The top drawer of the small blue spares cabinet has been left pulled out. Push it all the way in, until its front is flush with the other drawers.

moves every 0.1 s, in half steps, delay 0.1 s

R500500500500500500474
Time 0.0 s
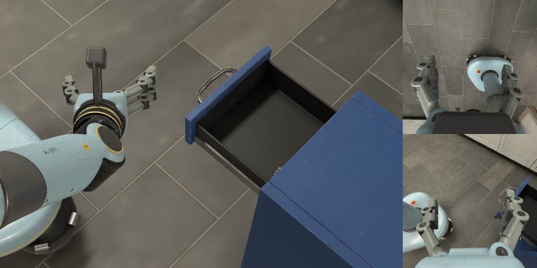C559 R468690392500551586600497502104e437599303 L399675544500600500572500431104e347643490

R501506504502508500500
R506516511503518503460
R509526516503528505460
R512534519503534505460
R511538523503538505460
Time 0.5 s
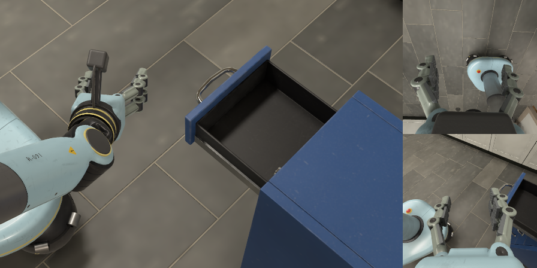C559 R470695395514549586599500484054e426610303 L399675544500600500572500431104e347643490

R513540523503538507460
R513540523502538509460
R513540523500536508500
R511538523500536508500
R512538519500536510500
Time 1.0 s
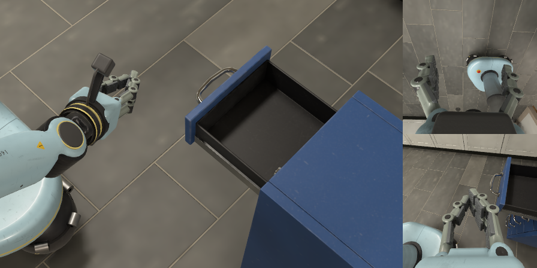C559 R473706402539549578588507452000e409627312 L399675544500600500572500431104e347643490

R513540517500538510500
R512540519498538508500
R512540519498536508500
R513540517500536508500
R513542515500536508500
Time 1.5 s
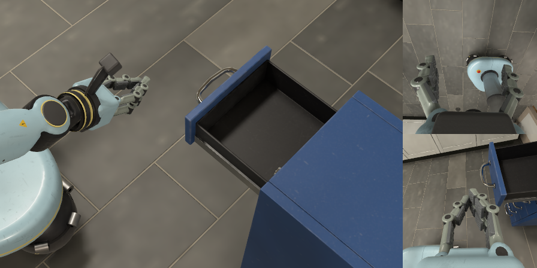C559 R477715407557552564569513428000e400637323 L398675544500600500572500431104e347643490

R513542515498538508500
R515544515499538506500
R517546518497538505500
R519548516495538505500
R521550515495536505500
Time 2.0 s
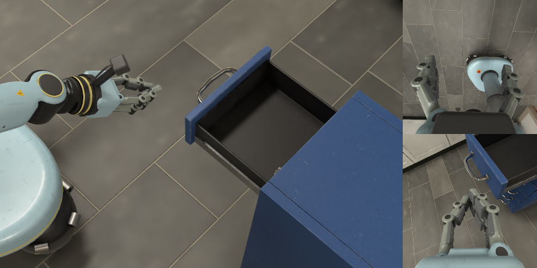C559 R482728412573557538536515408000e394648345 L399675544500600500572500431104e347643490

R527554510491536502500
R532556505485536501500
R539550492482534498500
R546540477481530494500
R546524467485520495500
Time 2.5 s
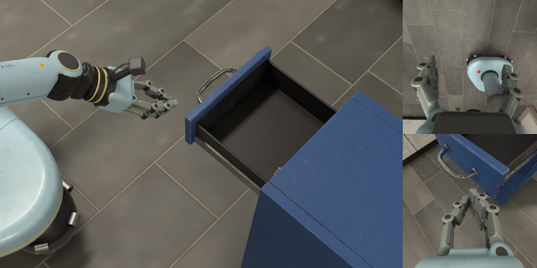C559 R492741411581558508507504400000e402654366 L399675544500600500572500431104e347643490

R540510464490512498500
R542502458495508503500
R549500451499508506500
R557500445501510506500
R559498443501510506500
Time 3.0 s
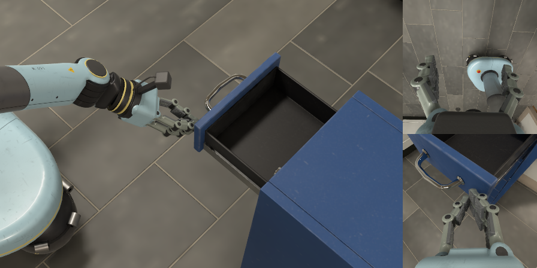C559 R504743400580560498498500400000e413653366 L398675544500600500572500431104e347643490

R559496443499510504500
R559496443499510504500
R559498443501510504500
R559498443501510506500
R557498445499510506500
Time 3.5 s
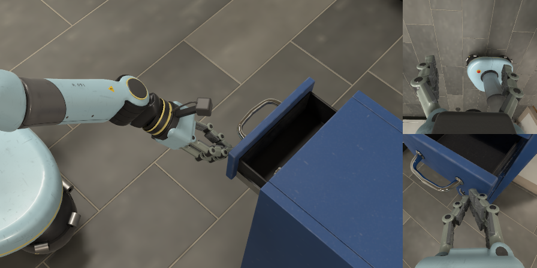C559 R519743386576564492489500401000e425651363 L399675544500600500572500431104e347643490

R552496450499510504500
R542496458501508504500
R534496466502506502500
R526498475500504502500
R518498481
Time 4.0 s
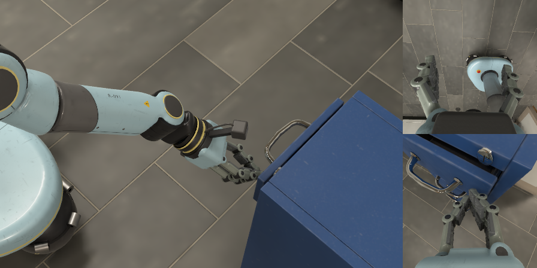C559 R530743376573567487483500401000e435648363 L399675544500600500572500431104e347643490

R513498486500502500500
R510500490
R508500493
hold
R500498498
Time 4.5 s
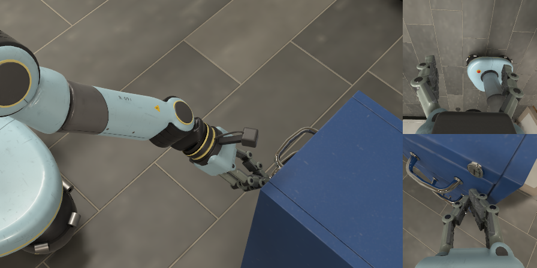C559 R532743374573567487482500402000e438647364 L399675544500600500572500431104e347643490

hold
hold
R491496506
R478490516500500500535
R460482526
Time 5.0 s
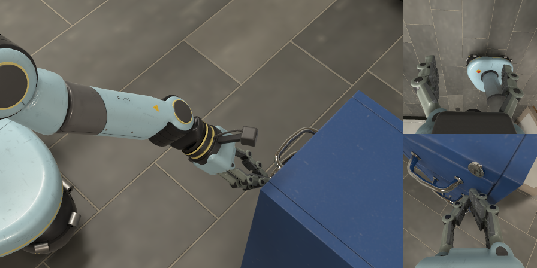C559 R530742375573567487482500402000e435647362 L399675544499600499572500431104e347643490

R445472535500500500540
R434464541500500500540
R430458542500500500540
R432456541500500500540
R434456539500500498540
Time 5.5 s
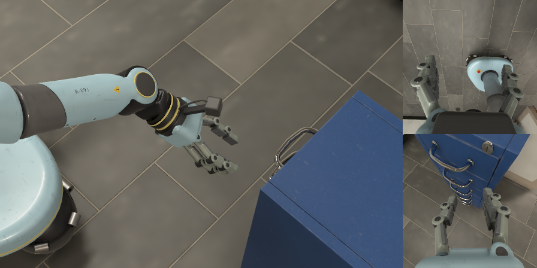C559 R513732385573567487482500402063e418650352 L399675544499600499572500431104e347643490

R444462533500500498540
R458472526500500500527
R476482517
R491492506
hold
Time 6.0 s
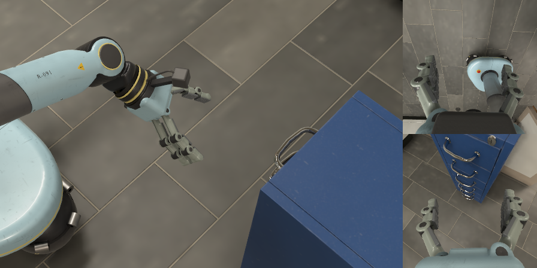C559 R504726391573567487482500402104e410651350 L399675544500600499572500431104e347643490

hold
R500500500
hold
hold
hold
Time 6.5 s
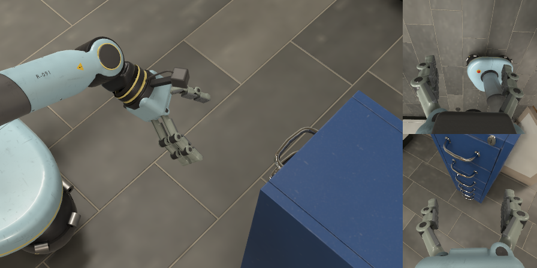C559 R504726390573567487482500402104e410651350 L399675544500600500572500431104e347643490

hold
hold
hold
hold
hold
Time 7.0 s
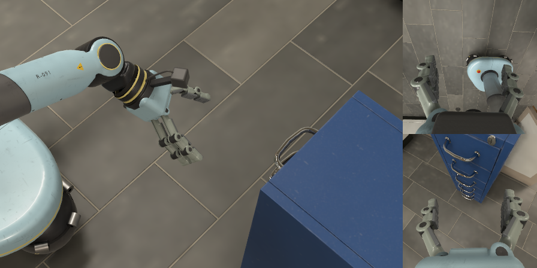C559 R504726391573567487482500402104e410651350 L399675544500600500572500431104e347643490

done
